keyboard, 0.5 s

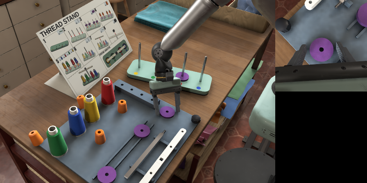R 126 737 686, 13 85 -52, -97 0 -24, 72. Base. Camera 762, 1 68 73, 100 -1 0

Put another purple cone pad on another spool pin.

> r1 x25
